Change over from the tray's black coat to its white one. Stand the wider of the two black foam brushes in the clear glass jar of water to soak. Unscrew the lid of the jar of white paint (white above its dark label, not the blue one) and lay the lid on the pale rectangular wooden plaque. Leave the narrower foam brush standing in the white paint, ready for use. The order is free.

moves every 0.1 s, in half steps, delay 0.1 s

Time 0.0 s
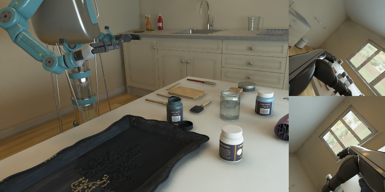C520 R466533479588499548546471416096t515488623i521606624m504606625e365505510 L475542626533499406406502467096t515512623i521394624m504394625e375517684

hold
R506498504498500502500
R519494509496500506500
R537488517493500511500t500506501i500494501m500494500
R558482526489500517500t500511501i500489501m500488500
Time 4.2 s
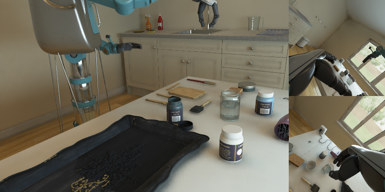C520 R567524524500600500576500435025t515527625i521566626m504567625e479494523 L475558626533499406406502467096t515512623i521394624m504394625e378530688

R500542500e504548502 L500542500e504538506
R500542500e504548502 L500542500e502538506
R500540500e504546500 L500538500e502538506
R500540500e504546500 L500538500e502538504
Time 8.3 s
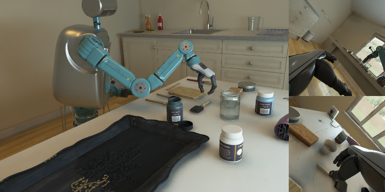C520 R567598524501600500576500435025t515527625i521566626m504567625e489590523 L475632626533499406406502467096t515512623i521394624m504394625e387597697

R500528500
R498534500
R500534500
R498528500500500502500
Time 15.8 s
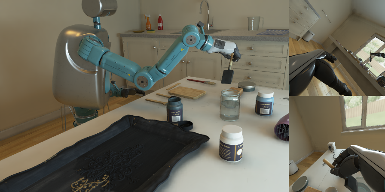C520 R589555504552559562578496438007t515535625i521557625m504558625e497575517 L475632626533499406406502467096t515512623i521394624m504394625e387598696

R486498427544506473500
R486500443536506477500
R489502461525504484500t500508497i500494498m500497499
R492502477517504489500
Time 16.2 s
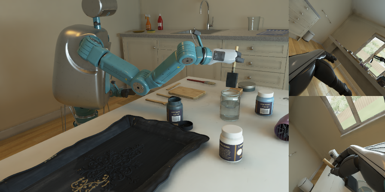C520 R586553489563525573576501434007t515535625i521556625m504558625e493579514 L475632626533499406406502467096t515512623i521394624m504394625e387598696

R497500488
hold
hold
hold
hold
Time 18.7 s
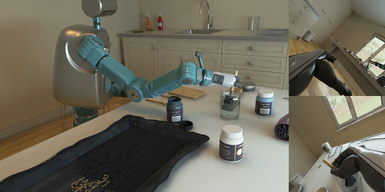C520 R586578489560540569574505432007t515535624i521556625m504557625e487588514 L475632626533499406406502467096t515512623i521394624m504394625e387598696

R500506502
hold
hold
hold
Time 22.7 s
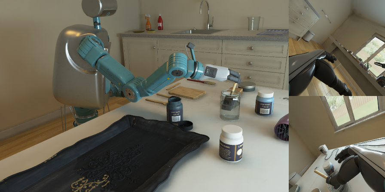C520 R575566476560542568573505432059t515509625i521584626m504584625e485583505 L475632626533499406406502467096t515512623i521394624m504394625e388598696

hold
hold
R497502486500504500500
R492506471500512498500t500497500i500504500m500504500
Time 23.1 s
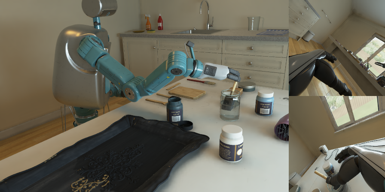C520 R575566475560542568573505432059t515509625i521584626m504584625e485583504 L475632626533499406406502467096t515512623i521394624m504394625e388598696

R484510445500522498500t500491500i500510500m500509500
R478514421500530498500t500486500i500514500m500514500
R472518400498538498500t500483499i500513500m500516500
R467522388498544496500t500487498i500509499m500513500
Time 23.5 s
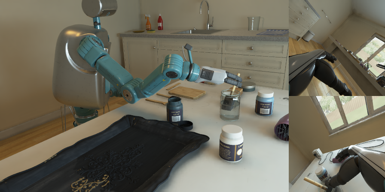C520 R571568461572541556560504420083t515498625i521596626m504596626e482586502 L475632626533499406406502467096t515512623i521394624m504394625e387598696

R467524386498546496500i500507498
R467526388498544498500
R470528392500540498500
R470528396500538496500m500501500e497492490
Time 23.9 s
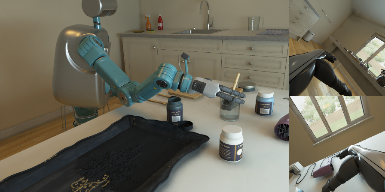C520 R565573437586540531533502406096t515488623i521602626m504606626e478587499 L475632626533499406406502467096t515512623i521394624m504394625e387598696

R473526406498534498500
R478524421498530498500
R486518443498522498500
R491510465500514500500
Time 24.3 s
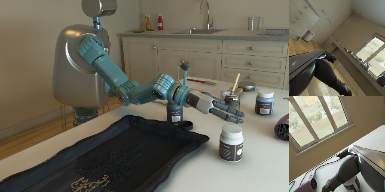C520 R560578419592538512513501401096t515488623i521602625m504606626e478585497 L475632626533499406406502467096t515512623i521394624m504394625e388597696

R497504484
R500502496
hold
R500500500
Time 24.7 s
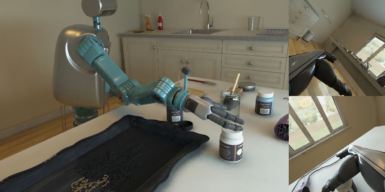C520 R559579414592538506507501400096t515488623i521602625m504606626e478584496 L475632626533499406406502467096t515512623i521394624m504394625e388597696

R500502500
R500510500
R500522500
R500542500
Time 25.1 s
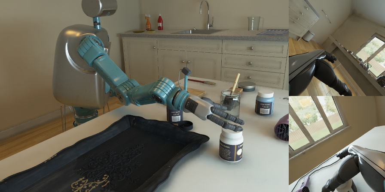C520 R558580414592538506507501400096t515488623i521602625m504606626e478584496 L475632626533499406406502467096t515512623i521394624m504394625e388597696

R502558500
R502574500
R504580500
R510576501
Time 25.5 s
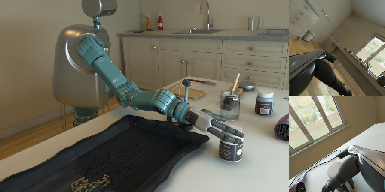C520 R559593414592538507507501400096t515488623i521602625m504606626e475587496 L475632626533499406406502467096t515512623i521394624m504394625e388597696

R516566501t500502501i500499500m500497500
R520548500t500504501i500497500m500495500
R522532500t500505502i500499500
R518518503t500506501i500502499m500496500
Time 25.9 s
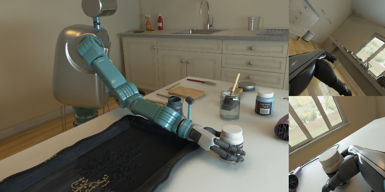C520 R562606414592538507507501400094t515490624i521596627m504603626e475585494 L475632626533499406406502467096t515512623i521394624m504394625e388597696

R512508501t500503501i500506499m500501500
R506504502t500508502i500502500m500498500
Rt500520502i500492501m500493500
R500500500t501532501i499481503m500488500
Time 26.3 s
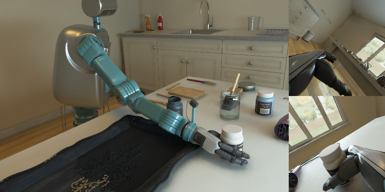C520 R565608414592538507507501400087t515498626i521599626m504600626e476583493 L475632626533499406406502467096t515512623i521394624m504394625e388597696

Rt501532499i499481502m500489500
Ri499483501
Rt501524499i500483501
Ri500484501
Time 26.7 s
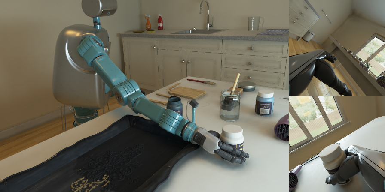C520 R565608414592538507507501400066t515509627i521592628m504589626e476583493 L475632626533499406406502467096t515512623i521394624m504394625e388597696

hold
hold
hold
hold
hold
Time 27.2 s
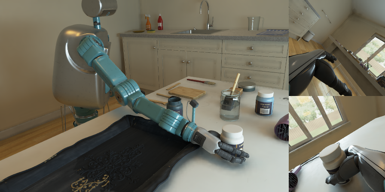C520 R565608414592538507507501400066t515509627i521592628m504588626e476583493 L475632626533499406406502467096t515512623i521394624m504394625e388597696

hold
hold
hold
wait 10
Rt500512500i500493501
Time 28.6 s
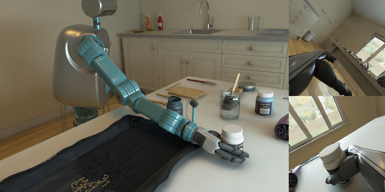C520 R565608414592538507507501400066t515509627i521592628m504588626e476583493 L475632626533499406406502467096t515512623i521394624m504394625e388597696

Rt501500500i500501500
Rt500499500m500501500
Rt500499501i500502500m500502500
Rt500499501m500503500
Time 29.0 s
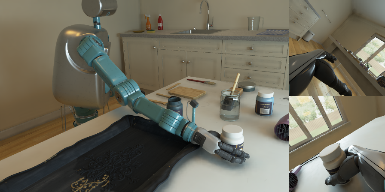C520 R565608414592538507507501400072t515505626i521594628m504589626e476583493 L475632626533499406406502467096t515512623i521394624m504394625e388597696

Rt500500501m500504500
Ri500499500
Rt500505501
Ri500498500
R502500500t500506501
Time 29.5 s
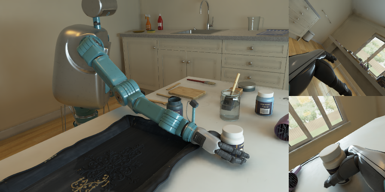C520 R565608414592538507507501400079t515500626i521595627m504592626e476583493 L475632626533499406406502467096t515512623i521394624m504394625e388597696

R504500500t500508501
R506498502t500509501i500498500
R506498502t501509501
R506498502t501508501
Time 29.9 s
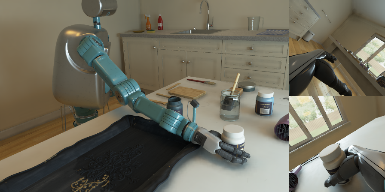C520 R565608414592538507507501400076t515503627i521594627m504593626e476582493 L475632626533499406406502467096t515512623i521394624m504394625e388597696

Rt501508501i500498500
hold
hold
Rt501491498i500510497m500495499
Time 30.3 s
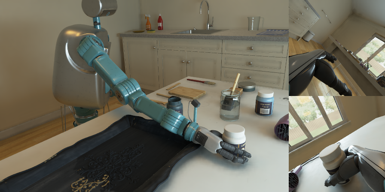C520 R566608414592538507507501400075t515503627i521594628m504593626e477582493 L475632626533499406406502467096t515512623i521394624m504394625e388597696

Rt500490498m500495500
Rm500495500
Rt500495499m500495500
Rm500495500
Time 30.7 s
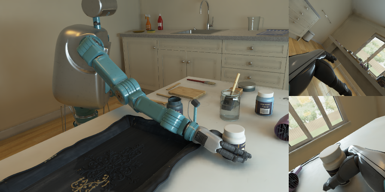C520 R566607414592538506507501400084t515493625i521599626m504586625e477582493 L475632626533499406406502467096t515512623i521394624m504394625e388597696

Rm500495500
Rm500495500
Rm500495500
Rm500495500
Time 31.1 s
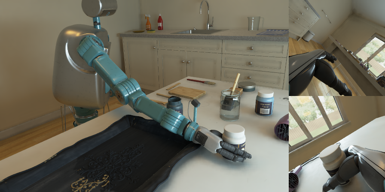C520 R566607414592538506507501400082t515492624i521599626m504580625e477582493 L475632626533499406406502467096t515512623i521394624m504394625e388597696

Rt500505502i500501500m500498500
Rt500520503i500492502m500495499
Rt501533502i500482502m500491497
Rt501533501i499480503m500489497
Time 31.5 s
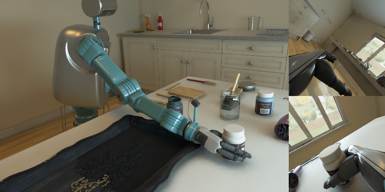C520 R566607414592538506507501400065t515506627i521591628m504579625e477582493 L475632626533499406406502467096t515512623i521394624m504394625e388597696

Rt501527498i499484501m500483495
Rm500481495
Rt501523498
hold
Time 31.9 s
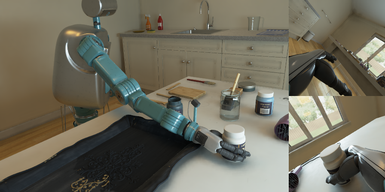C520 R566607414592538506507500400057t515510626i520586628m504578625e477582493 L475632626533499406406502467096t515512623i521394624m504394625e388597696

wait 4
R500502500
hold
hold
R500490502500500500500
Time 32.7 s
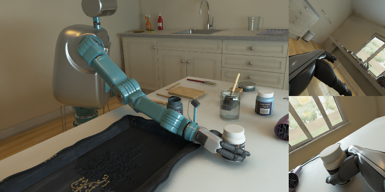C520 R566607414592538506507500400057t515510626i520586629m504578625e477582493 L475632626533499406406502467096t515512623i521394624m504394625e388597696

R500474504
R499444508500498500500t500522498i501491500m501484495
R497420512500496500500
R495402516500496500500
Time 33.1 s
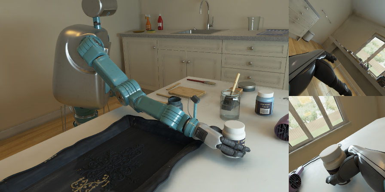C520 R566602416592538507508500400056t515510626i520585629m504578625e477584495 L475632626533499406406502467096t515512623i521394624m504394625e388597696

R496392522500494500500
R494394527500490498500
R493408535500484498500
R494432547500474500500
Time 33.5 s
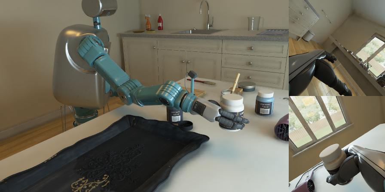C520 R565579421592538512513500401054t515511626i521583628m504578625e480584498 L475632626533499406406502467096t515512623i521394624m504394625e388597696

R492454559500466500500
R489476569500458500500
R488490577500454500500
R488496581500452500500e492508499
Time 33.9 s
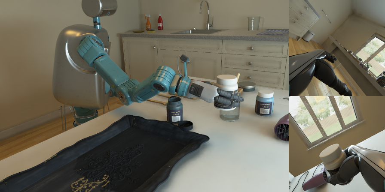C520 R563570435586538535538501407054t515511626i521583628m504578625e478585497 L475632626533499406406502467096t515512623i521394624m504394625e388597696

R488498583500450498500e496504500
R490500585500448498500
R490500585500448500500
R490498585500450500500
